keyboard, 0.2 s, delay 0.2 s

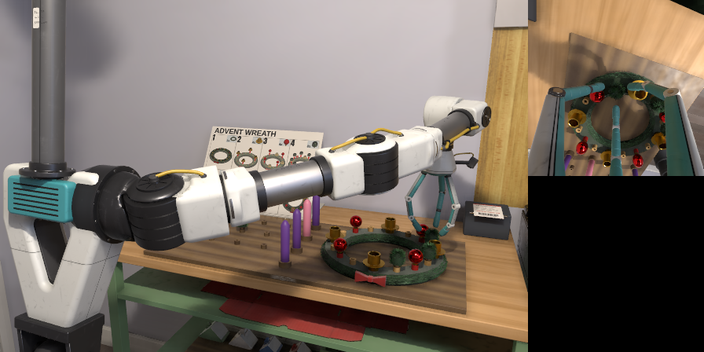R 425 428 1104, 0 100 0, -57 0 -82, 51, tips 0 -32 199, 27 16 199, -27 16 199. Base. Camera 1371, 0 25 97, 100 1 0

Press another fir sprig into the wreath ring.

> a44 r28 w14 q4
